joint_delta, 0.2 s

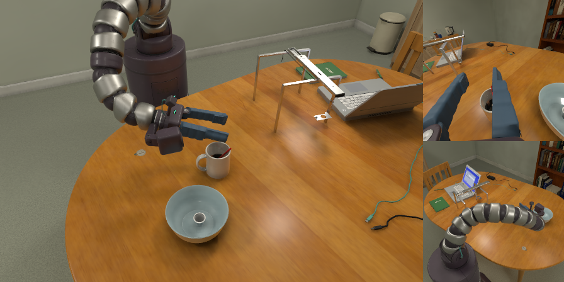R joints -2 20 28 16 47 26 48, 692 30 175, 44 86 -25, 89 -46 0, 70. Torso joints 112. Camera 1309 -277 786, -68 29 -68, 40 92 0

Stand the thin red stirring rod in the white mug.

R524498492486489518548500
